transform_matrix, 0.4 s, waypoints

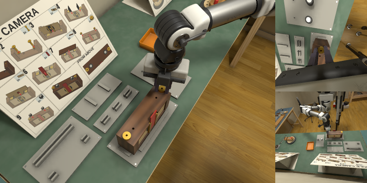R 621 151 101, 0 0 -100, -74 -67 0, 20. Camera 381 416 636, 43 -31 -85, -58 -81 1
matrix: 0.669 -0.743 -0.001 0.621 -0.743 -0.669 0.001 0.151 -0.001 0.000 -1.000 0.101; gripper: 0.020

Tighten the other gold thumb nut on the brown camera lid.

matrix: 0.125 -0.992 0.002 0.621 -0.992 -0.125 0.001 0.151 -0.001 -0.002 -1.000 0.101; gripper: 0.014
